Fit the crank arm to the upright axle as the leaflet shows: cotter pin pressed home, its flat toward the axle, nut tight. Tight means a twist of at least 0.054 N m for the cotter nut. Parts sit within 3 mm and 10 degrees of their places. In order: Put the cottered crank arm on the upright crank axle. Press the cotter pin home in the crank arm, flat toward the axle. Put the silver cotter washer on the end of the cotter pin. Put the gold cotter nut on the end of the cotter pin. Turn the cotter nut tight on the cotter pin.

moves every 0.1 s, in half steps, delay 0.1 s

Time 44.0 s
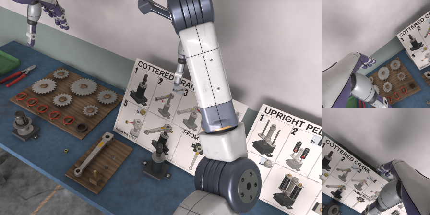C544 R528594383500600500547500588096t515488623i521606624m504606625r487607622l472604602e545606312 L434591405499600500453499412096t515512623i521394624m504394625r487393622l472396602e369605378

hold
B500495500
B500483500
B500470500
B500465499
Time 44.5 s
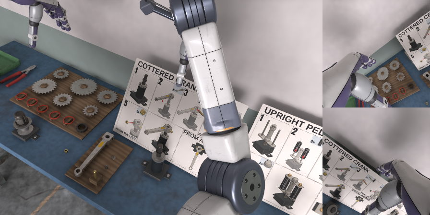C544 R531594382500600499547500588096t515488623i521606624m504606625r487607622l472604602e548606311 L437592404500600499453499412096t515512623i521394624m504394625r487393622l472396602e371605377

B500472499
B500487500
hold
hold
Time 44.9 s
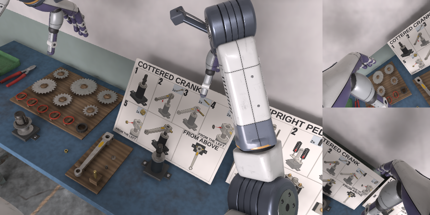C544 R543594376499600500547500588096t515488623i521606624m504606625r487607622l472604602e558606305 L449591397499600500453499412096t515512623i521394624m504394625r487393622l472396602e382605372

hold
hold
hold
hold
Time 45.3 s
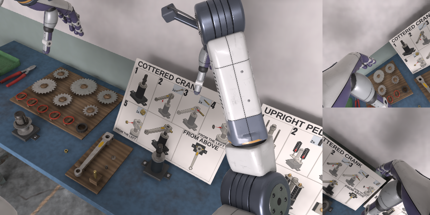C544 R541594377500600500547500588096t515488623i521606624m504606625r487607622l472604602e557606306 L446591399499600500453499412096t515512623i521394624m504394625r487393622l472396602e381605372

hold
hold
hold
hold
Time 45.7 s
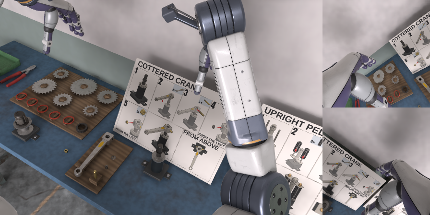C544 R540594377500600500547500588096t515488623i521606624m504606625r487607622l472604602e557606305 L446592399499600500453499412096t515512623i521394624m504394625r487393622l472396602e381605372

Rm500498500
Ri498500500m500481499r500489501l500498501
Ri496500500m500456485r500458494l502476507
Ri495500500m502445462r502437467l506446496
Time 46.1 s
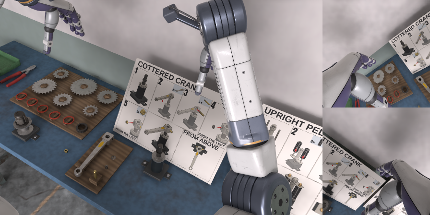C544 R541594377500600500547500588096t515488623i520606624m504593625r487599622l472602603e557606305 L446591399499600500453499412096t515512623i521394624m504394625r487393622l472396602e381605372

Rm502460457r503450448l507440468
Ri498500500m502484470l505463455
Rm501496487l501490465
Rm500499494l500500486
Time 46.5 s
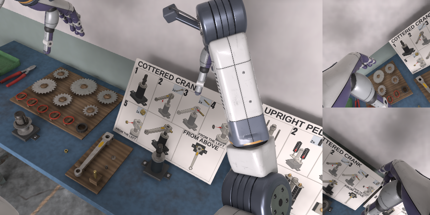C544 R541594377500600500547500588071t515488623i516605624m506544580r490539572l479538570e557606305 L446591399499600500453499412096t515512623i521394624m504394625r487393622l472396602e381605372

Rt500501500i500499500m500500496r500501495l500501494
R481518495500506500500t500512501i500489501m500500497e507504495
R452550487500514500500t500515501i500487501e515508490
R428572481500520500500t500515501i500485501e516506487
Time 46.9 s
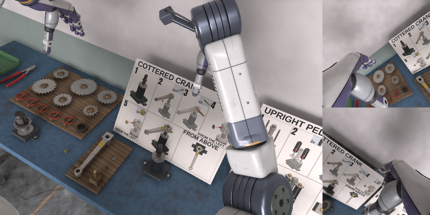C544 R538597376500600500550500587060t515495624i515598625m506544575r490540567l479539560e558606305 L446591399499600500453499412096t515512623i521394624m504394625r487393622l472396602e381605372

R421576480500522500500t500513500i500486500e508498493
R418572478500522500500t500514500i500487500e499490498
R418570477498520501500t500513500i500488500e491484506
R420572478499520503500t500511500i500488500e485486510
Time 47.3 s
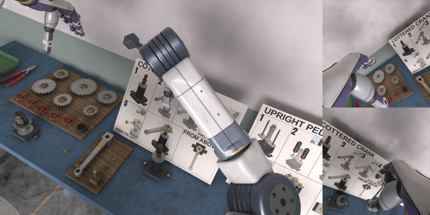C544 R521613372500600500563499578034t515513624i515580625m506543574r490540566l479539560e560606303 L446591399499600500453499412096t515512623i521394624m504394625r487393622l472396602e381605372

R423578479499522503500t500509500i500490500e476490516
R424582481500522500500t500507500i500495500e468494521
R422578481500522500500t500502500i500497500e461486526
R421576480500522500500e453474527
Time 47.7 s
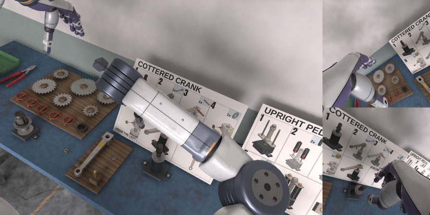C544 R505630367500600501574499567018t515524625i516570625m506543574r490540566l479539560e555604307 L446591399499600500453499412096t515512623i521394624m504394625r487393622l472396602e381605372

R420576476498520501500t500505499i500493499m500500499r500500499l500500499e446466526
R420576476499520503500t500501500i500499500m500501500r500500499l501500500e437466525
R422574477501522502500t500507499i500495499m500500499l500500499e427464527
R425574478500522500500t500499500i499503500m500500501r500500501l500500501e422484531
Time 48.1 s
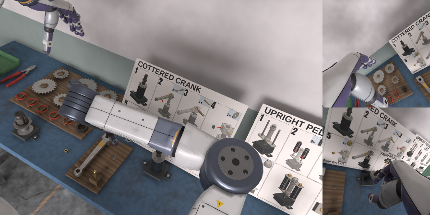C544 R488646362500600500584500555014t515526624i516566625m506544574r490540566l479539559e543598312 L446592399499600500453499412096t515512623i521394624m504394625r487393622l472396602e381605372

R424576476500522500500e421516533
R427576479498520501500
R436574484498518501500e435562530
R458568491500512500500e457560521
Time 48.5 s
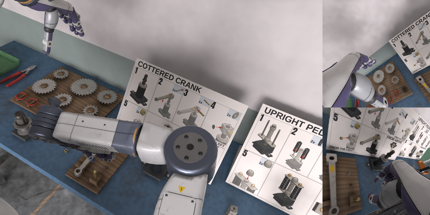C544 R472662358500600500591500541015t515525624i515568625m506543575r490540567l479539560e527600319 L446591399499600500453499412096t515512623i521394624m504394625r487393622l472396602e381605372

R481564495501506502500e478546511
R497550499e495534504
R502532499e505530502
R502514499e501520502
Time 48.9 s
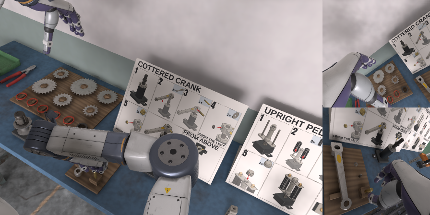C544 R468674357500600500593500537016t515525624i515568625m506543575r490540567l479539560e521610322 L446591399499600500453499412096t515512623i521394624m504394625r487393622l472396602e381605372

hold
hold
hold
Rt500501500
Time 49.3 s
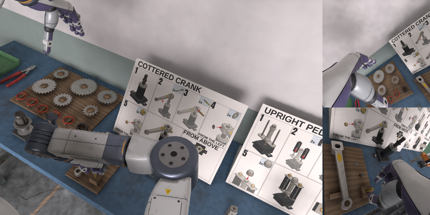C544 R468675357500600500593500537016t515525624i515568625m506543575r490540567l479539560e521613322 L446591399499600500453499412096t515512623i521394624m504394625r487393622l472396602e381605372

R502508499t500503500i500498500m500500499r500500499l500500499e504512500
R501514497500498500500t501513497i502488497m500500497r500500497l500500498e503524501
R499518498t500504499i500497499m500500499r500500499l500500499e503528501
R499518498t501512497i502489497m500500498r500501498l501500499e500526500
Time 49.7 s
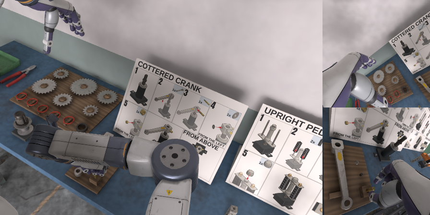C544 R468677356500600500592500538005t516533623i516561624m506543573r490540565l478539559e522615322 L446592399499600500453499412096t515512623i521394624m504394625r487393622l472396602e381604372

R500510500t500499501i500501501m500500501r500500501l501500501e500516500
Rt501507498i501493498m500500499r500500499l500500499
R500500500t499492502i498507502m500500502r500500502l500500501
hold
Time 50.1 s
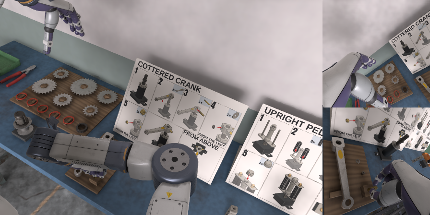C544 R468679356500600500592500538000t516537622i517558623m506543572r490540565l479539558e522618322 L446592399499600500453499412096t515512623i521394624m504394625r487393622l472396602e381604372

Rt499491502i498508502
Rt500498501i500502501
R499502498t500505499i500497499m500500499r500500499
R499504498t500506500i500496500m499500500r499500500
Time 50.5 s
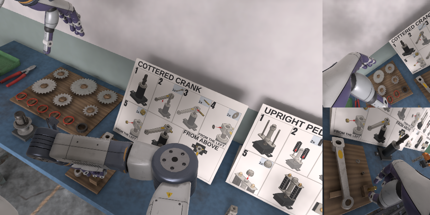C544 R468679356500600500592500538011t515529624i515565625m507544574r490540566l479539560e522618322 L446591399499600500453499412096t515512623i521394624m504394625r487393622l472396602e381604372

Ri500496500
Rt500502501m500500501
Rt500503500i500496500
Rt500504500i501496500r501500500
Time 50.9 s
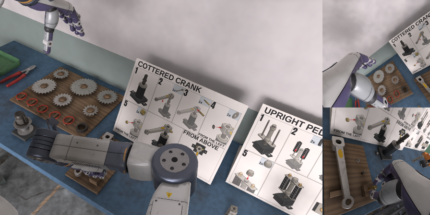C544 R468680356500600500592500538003t515534624i515561625m506543574r490540566l479539560e522619322 L446591399499600500453499412096t515512623i521394624m504394625r487393622l472396602e381604372

Rt500505500i501496500
Rt500502500
Rt500503499i500496499m500500499
Rt501507497i501492497m500500497r500500497l500500498
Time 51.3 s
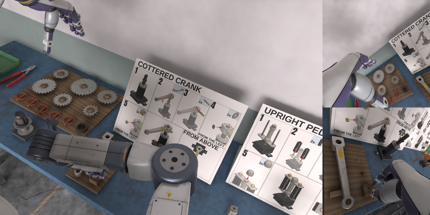C544 R468680356500600500592500538000t515537625i516558626m506543575r491540566l479539560e522619322 L446591399499600500453499412096t515512623i521394624m504394625r487393622l472396602e381604372

Rt501511496i501489496
Rm500500497r500500497l501500497
Rt501511496m500500497r500500497
Rm500500497l501501498
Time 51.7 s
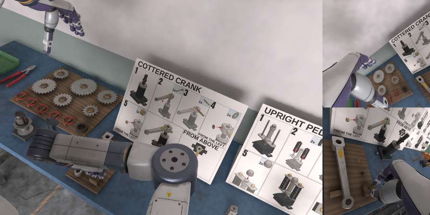C544 R468680356500600500592500538000t515537624i516557625m506544571r491540563l479539557e522619322 L446591399499600500453499412096t515512623i521394624m504394625r487393622l472396602e381604372

Rm500500497r499500497l500500498
hold
Rt501510497m500500497r500500497l500500498
hold
R500496500m500500497r500501498l500501498
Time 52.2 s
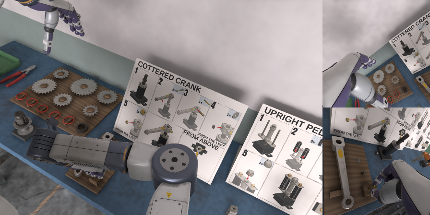C544 R468680356500600500592500538000t515538624i516557625m507544567r490540559l479540554e522619322 L446591399499600500453499412096t515512623i521394624m504394625r487393622l472396602e381604372

R500482500
R500468500m500500497r500501498l500501498
R502462499
R504460499
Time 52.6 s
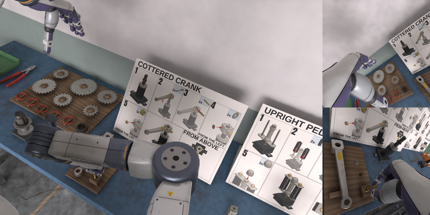C544 R468675356500600500592500538000t515538624i516557625m507544564r490541557l478541552e522617322 L446591399499600500453499412096t515512623i521394624m504394625r487393622l472396602e381604372

R513452495505500507500m500501499r499502499l500501499e525464492
R528454489508500516500e554450483
R544470485512500525500e586470473
R554488483516500530500e604512463
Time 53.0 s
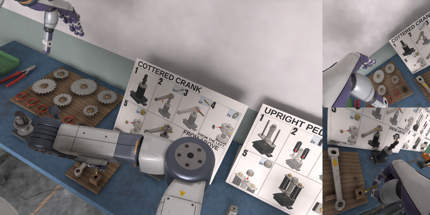C544 R472666355492600505592506538000t515538624i516557625m507545562r490543556l478542551e528610321 L446591399499600500453499412096t515512623i521394624m504394625r487393622l472396602e381605372

R555502481518500534500
R555504481517500536500
R554502483516500535500
R555504481518500534500
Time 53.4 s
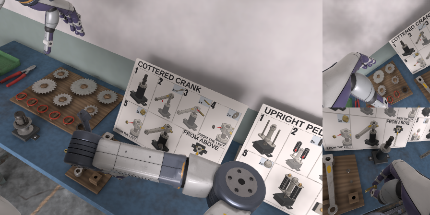C544 R483666351468593517589524540000t515538624i516557625m507545562r490543556l478542551e551614311 L446591399499600500453499412096t515512623i521394624m504394625r487393622l472396602e381605372

R552502479518500534500
R552502479518500534500
R554502479518500534500e584536392
R556502478518500534500e579534379
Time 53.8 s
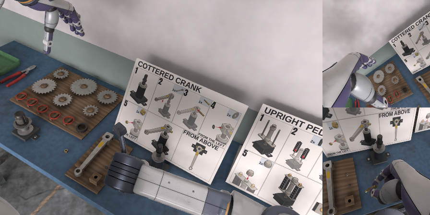C544 R493666347446579528581539544000t515538624i516557625m507545562r490543556l478542550e571623293 L446591399499600500453499412096t515512623i521394624m504394625r487393622l472396602e381605372

R557500480518500534500e567532370
R561500485518500534500
R567498495518500536500
R576494507518500536500
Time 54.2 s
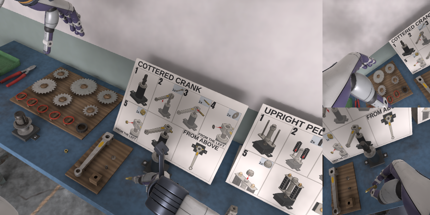C544 R505665344428559537569552550000t515538624i516557625m507545562r490543556l478542550e585630266 L446591399499600500453499412096t515512623i521394624m504394625r487393622l472396602e381605372

R585488518518498536500
R589482525518498534500
R590478533518500534500
R589478536518500536500
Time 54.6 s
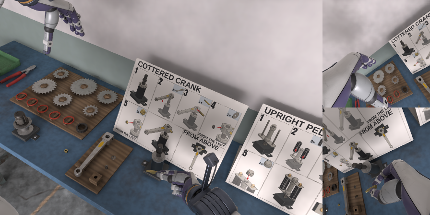C544 R522661348416534542554561558000t515538624i516557625m507545562r490543556l478542550e590631243 L446591399499600500453499412096t515512623i521394624m504394625r487393622l472396602e381605372

R592478537518502536500
R589482536517502532500
R573498532515500526500
R554514528512500519500
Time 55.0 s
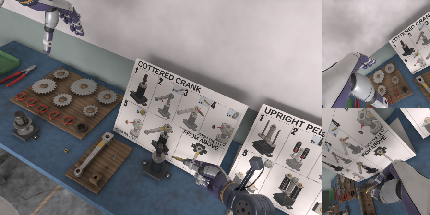C544 R541656356411507546539564566000t515538624i516557625m507545562r490543556l478542550e589632236 L446591399499600500453499412096t515512623i521394624m504394625r487393622l472396602e381605372

R526514518506500510500
R507504506
hold
hold
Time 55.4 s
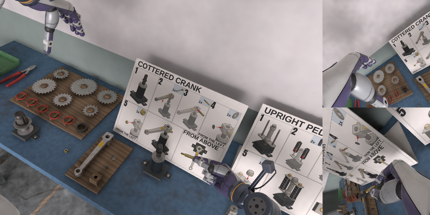C544 R546658359411499546535564568000t515538624i516557625m507545562r490543556l478542550e588638237 L446592399499600500453499412096t515512623i521394624m504394625r487393622l472396602e381605372

hold
L502504499500502500500t500499500i500501500m500501500r500501500l500501500
L507526495500516500500t500489501i500512501m500512500r500512500l500509505e478510494
L513552490500530500500t500488501i500514501r500512500l500508504e455516485
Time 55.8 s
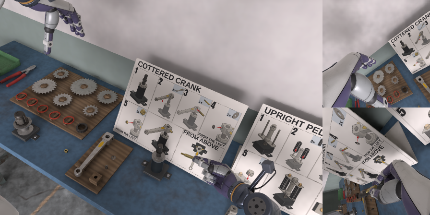C544 R546658359411500546535564568000t515538624i516557625m507545562r490543556l478542550e588638237 L447592398499600500451500413096t515511623i521396625m504395625r487394622l472397603e381605372

L515566488500538500500t500486501i500513500m500512500r500512500e450522483
L516568485500540500500t500487500i500512500m500512500r500512500l501511503e461532488
R500500500 L518568484499538498500t500488500i500512500m500512500r500512500l500512502e468540491
L518568484499538498500t500495500i500505500m500511500r500511500l500505501
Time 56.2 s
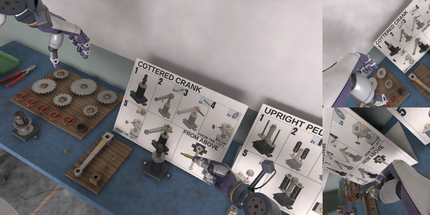C544 R546658359411500546535564568000t515538624i516557625m507545562r490543556l478542550e588639237 L450606396499600500429499429064t515493624i521415625m504412625r488412622l473412609e372609369

L515566488500538500500t500496500i500504500m500505500r500505500
L515568488500540500500t499500500i500501500m500499500r500503500l500502499
L515566490499538498500t500492500i500505500m500501500e489544494
L515566490499538498500t500497500i500501500
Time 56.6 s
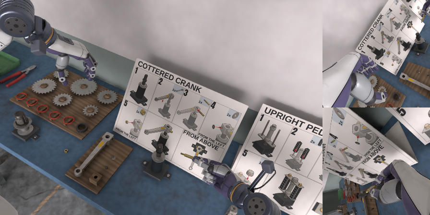C544 R546658359411500546535564568000t515538624i516557625m507545562r490543556l478542550e588638237 L453620393499600501412499452054t515488624i521420625m504418625r488420622l473417609e367618368

L515568488498538501500t501493500i500504500m500504500
L515566488500538500500t500501500i500499500m500501500
L515566488500538500500
L516566487500538500500
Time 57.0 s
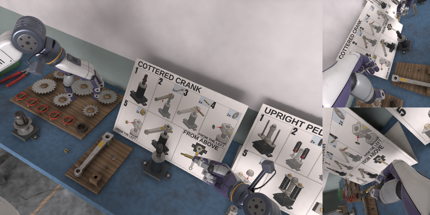C544 R546658359411500546535564568000t515538624i516557625m507545562r490543556l478542550e588639237 L457634391499600501402499478047t515484625i521422625m504421625r488420622l473419609e366626366

L518568486500540500500
L516566487500538500500
L516568485500538500500
L515566488500538500500
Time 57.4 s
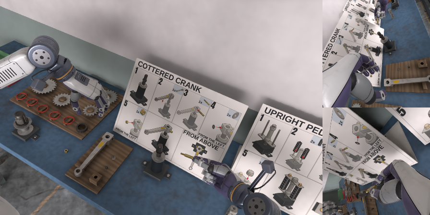C544 R546658359411500546535564568000t515538624i516557625m507545562r490543556l478542550e588639237 L460649388499600501400499507049t515485625i521421625m504421625r488420622l473419609e367633366

L515568490500540500500
L516566492500538500500
L513566490498532501500
L509564490500526500500
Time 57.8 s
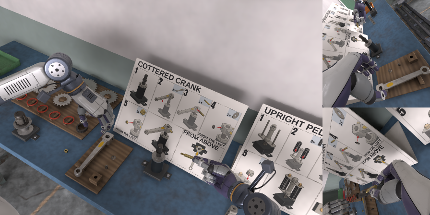C544 R546658359411500546535564568000t515538624i516557625m507545562r490543556l478542550e588639237 L464663386500600501406499535049t515485625i521421625m504421625r488420622l473419609e371640366

L504562494500516500500
L501556497
L500536500
hold
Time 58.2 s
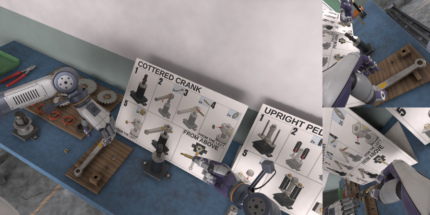C544 R546658359411500546535564568000t515538624i516557625m507545562r490543556l478542550e588639237 L464675385499600501410499543049t515485625i521421625m504421625r488420622l473419609e373645365

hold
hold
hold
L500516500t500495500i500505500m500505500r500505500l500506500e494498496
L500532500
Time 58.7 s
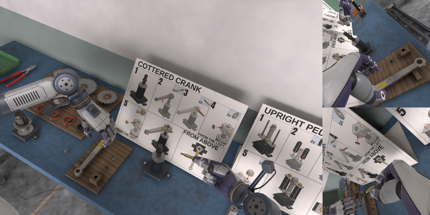C544 R546658359411500546535564568000t515538624i516557625m507545562r490543556l478542550e588639237 L464676385500600501410499543049t515485625i521421625m504421625r488420622l473419609e373646365

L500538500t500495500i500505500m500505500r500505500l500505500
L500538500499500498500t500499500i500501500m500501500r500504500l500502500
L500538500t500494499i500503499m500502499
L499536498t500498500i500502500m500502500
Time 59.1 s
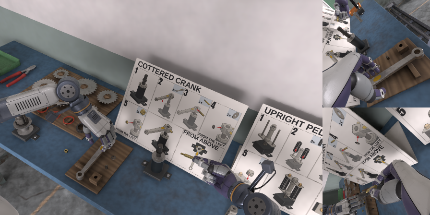C544 R546658359411500546535564568000t515538624i516557625m507545562r490543556l478542550e588638237 L465684385500600500410500543039t515480625i521426625m504426625r488427622l473425609e372648364

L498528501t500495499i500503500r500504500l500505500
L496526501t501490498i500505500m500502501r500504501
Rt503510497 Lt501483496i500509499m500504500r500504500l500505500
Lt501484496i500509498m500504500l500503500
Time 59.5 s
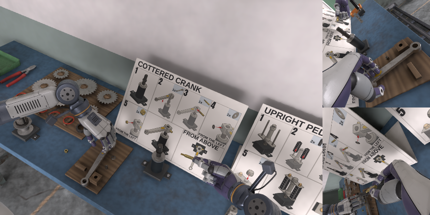C544 R546658358411499546535564568000t515538624i516557625m507545562r490543556l478542550e588638237 L466685384503600501410502543025t516471623i521431625m504431624r488431621l473430609e372649363

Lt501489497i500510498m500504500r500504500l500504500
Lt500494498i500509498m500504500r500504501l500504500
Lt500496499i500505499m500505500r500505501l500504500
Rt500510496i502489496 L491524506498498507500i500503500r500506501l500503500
